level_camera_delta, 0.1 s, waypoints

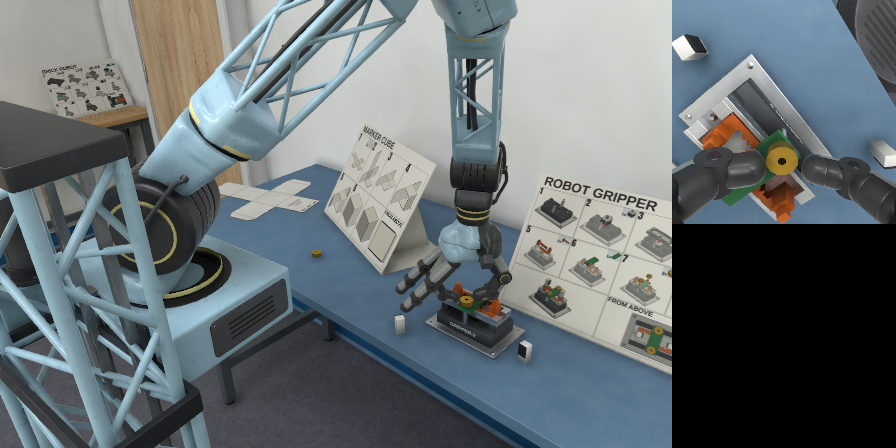R 219 624 896, -3 100 0, -100 -3 -4, 26, tips 0 -25 158, 30 123 158, 0 23 160, -30 125 157. Base. Camera 717, -3 44 90, 100 6 0

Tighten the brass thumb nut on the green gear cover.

R500501500500495500501t500500500i500501500m500501501r500500500 B500500500
